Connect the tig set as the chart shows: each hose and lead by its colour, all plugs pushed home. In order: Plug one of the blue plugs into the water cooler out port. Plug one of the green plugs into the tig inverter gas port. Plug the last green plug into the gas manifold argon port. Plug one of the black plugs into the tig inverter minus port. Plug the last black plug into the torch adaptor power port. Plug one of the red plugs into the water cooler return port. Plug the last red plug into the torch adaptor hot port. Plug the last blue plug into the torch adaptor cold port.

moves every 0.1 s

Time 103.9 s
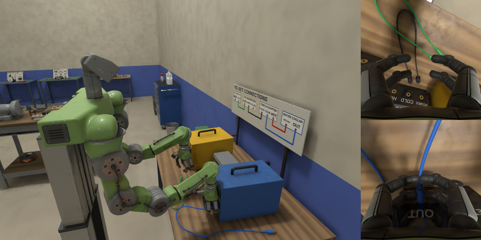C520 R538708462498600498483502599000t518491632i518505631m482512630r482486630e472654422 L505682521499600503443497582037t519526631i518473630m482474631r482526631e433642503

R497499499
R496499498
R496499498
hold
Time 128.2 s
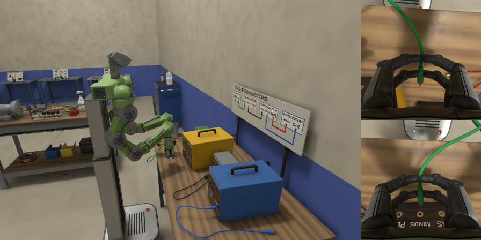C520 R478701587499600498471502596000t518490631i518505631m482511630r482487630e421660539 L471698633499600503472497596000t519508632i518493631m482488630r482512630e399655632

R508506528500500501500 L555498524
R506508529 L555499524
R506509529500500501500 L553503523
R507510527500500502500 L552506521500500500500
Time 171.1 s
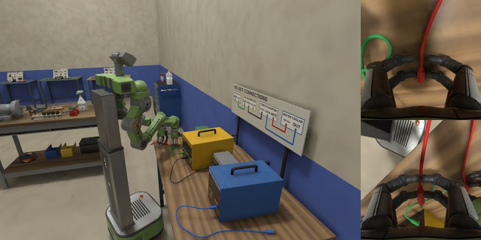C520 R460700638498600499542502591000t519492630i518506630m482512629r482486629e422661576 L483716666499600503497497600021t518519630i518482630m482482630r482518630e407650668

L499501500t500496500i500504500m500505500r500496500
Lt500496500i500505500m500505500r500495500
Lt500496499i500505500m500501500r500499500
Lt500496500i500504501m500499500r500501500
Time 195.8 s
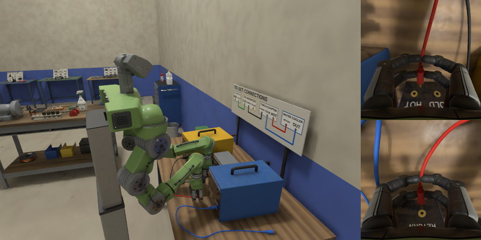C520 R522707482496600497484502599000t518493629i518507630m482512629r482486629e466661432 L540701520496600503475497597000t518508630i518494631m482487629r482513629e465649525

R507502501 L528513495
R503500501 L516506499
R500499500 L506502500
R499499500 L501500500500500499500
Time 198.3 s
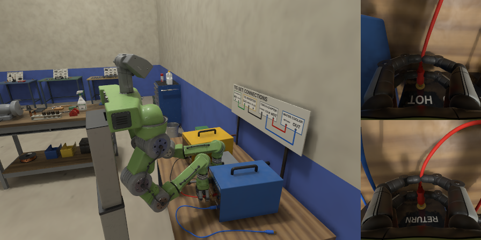C520 R530709483498600498484502599000t518493629i518507631m482512629r482486629e470662436 L555706520499600503476497597000t518508630i518494631m482487629r482513629e478647525

R507499500 L507499502
R509499501 L510499502
R509500501 L510500502
R511499501 L511499502m500528480
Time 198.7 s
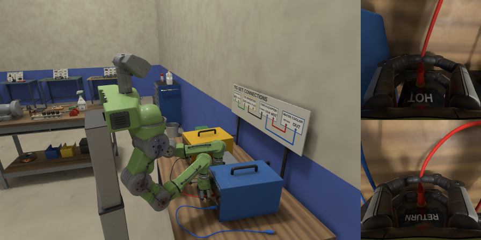C520 R532709484498600498484501599000t518493629i518507631m482512629r482487629e472662438 L557706521499600503476497597000t518508630i518494631m482487629r482513629e480646525

R512499502 L512499502
R511500502 L511500502
hold
R505500500 L505500501
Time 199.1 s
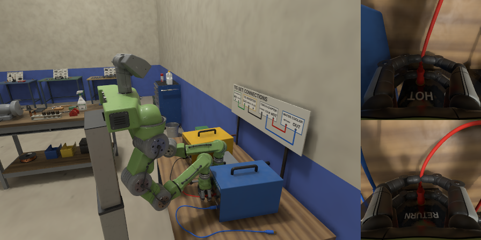C520 R533709484498600498484501599000t518493629i518507630m482512629r482487629e473662438 L558706521500600503476497597000t518508630i518494631m482487629r482513629e482645525

R502500500 L502500500
R500500500 L500500500
R498500500 L498500499
hold
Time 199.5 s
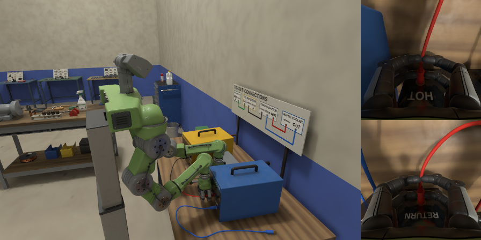C520 R533709484498600498484502599000t518493629i518507630m482512629r482486629e472662438 L558706521500600503476497597000t518508630i518494631m482487629r482513629e480646525

hold
R499499500 L499499500500500500500
hold
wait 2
Lt501481486
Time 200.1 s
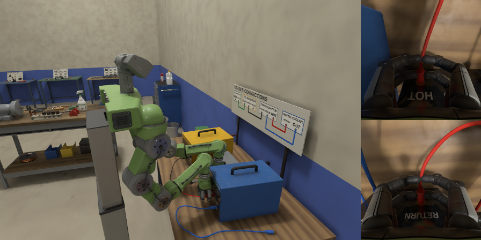C520 R533709484498600498484502599000t518493629i518507630m482512629r482486629e472662438 L558706521500600503475497597000t518508630i518494631m482487629r482513629e480646525

Rt500512491i500477482m500479486r500522486 Lt501487489i500522481m500522485r500478485
Rt500498498i500496494m500495496r500507496 Lt500501497i500503494m500506496r500494496
Rt500484503i500514499m500510501r500492501 Lt500514502i500485500m500491501r500509501
Rt500482502i500519500m500513502r500488501 Lt500517503i500480501m500488502r500513502
R499500500t500485502i500520501m500514502r500487502 Lt500516503i500480501m500487502r500513502
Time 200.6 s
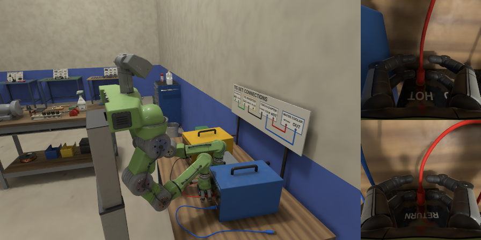C520 R533709484498600498484502599027t518477631i518520630m482521630r482479630e472662438 L558706521500600503476497597027t518523631i518480630m482479630r482521630e480646525

Rt500494500i500510501m500507501r500493501 Lt500506501i500490501m500493501r500508501
Rt500499500i500503500m500502500 Lt500500499i500498500m500498500r500502500
Rt500501500i500499500m500499500r500501500
Rr500501500 Lr500499500
R499499500 L498499500
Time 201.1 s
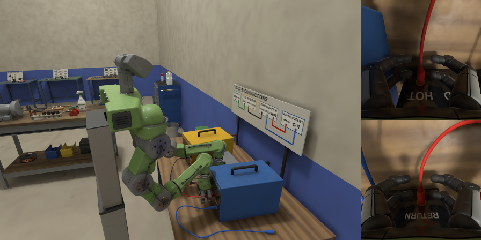C520 R533709484498600498484502599034t518475630i518525630m482525630r482475630e472662438 L558706521500600503476497597034t518525631i518475631m482474631r482526631e480646525

R496488500 L494490500
R493476501 L488479500
R493478501 L489480500
R496490500e502500502 Le498497500
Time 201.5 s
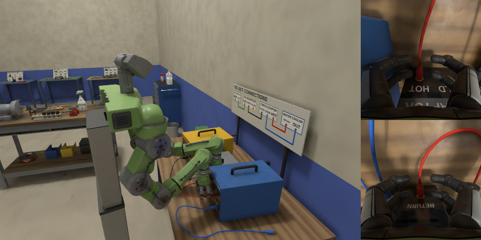C520 R531702484498600498484501599034t518475630i518525630m482525630r482475630e471660437 L554699521500600503476497597034t518525631i518475631m482474631r482525631e477645525

R498495500t500501500i500498500m500498500r500502500e503503502 L496497501t500503500i500497500m500498500r500502500
R498478499t500502499i500496499m500495499r500505499 L482492508500501501500r500503500
R495456498500501500500t500501500i500499500m500499500r500501500 L462483516500503501500m500498500
R495441494503501495500t500503499i500495498m500495498r500505498 L447482523500504500500
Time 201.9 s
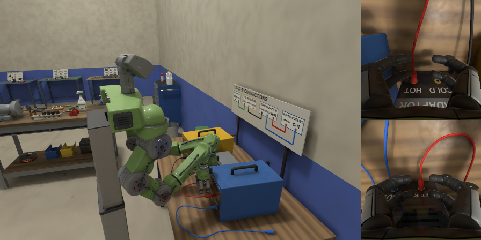C520 R530690483499600499485501599030t518476630i518523630m482522630r482478630e472655438 L545695525500600503478497598040t518528631i518472631m482473631r482528631e470646526

R498436490508501489500t500500501i500500501m500501501r500499501 L441485528500504500500
R508438485510502485500t500500501m500501501r500499501 L440489531500504501500
R518443482509502483500i500502501 L442491533500504502500e454504505
R529450478507503482500e499496500 L444492534500505502500e455504502
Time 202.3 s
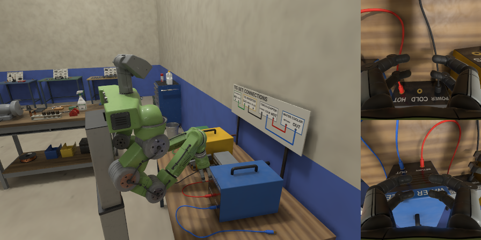C520 R536663477521597513486490599029t518477631i518523631m482523631r482478631e468648435 L519690538501600503484498599040t518528631i518472631m482472631r482528631e448648529

R536458474505503482500e505501505 L445492533500505502500e455497498
R542466470503504482500e505501504 L447491533500504501500e459493495
R546473467500504484500 L450491532500504501500
R499499499500500500500 L499499500500500500500
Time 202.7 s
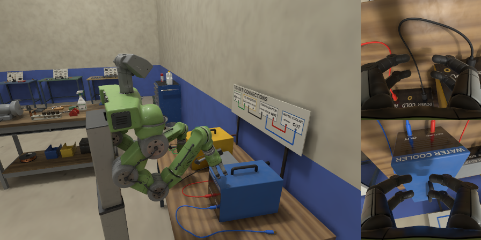C520 R554650466542589515488489599030t518477631i518523630m482523631r482477631e471647437 L499687550501600502489498599040t518528631i518472631m482472631r482528631e430647527

R479510513
hold
hold
hold
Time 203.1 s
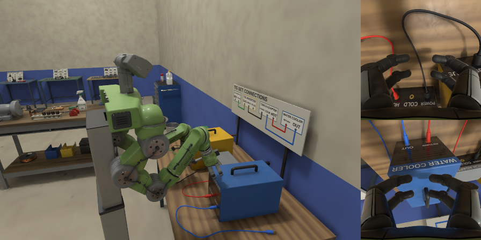C520 R548653470536592516487488598030t518477631i518523630m482523631r482477631e469647436 L506688546501600502488498599040t518528631i518472631m482472631r482528631e434647528

R500499501 L497500500
R508494504 L490499505500501500500
R518487509501501499500 L483498510
R530480513501501498500 L479497513500502500500
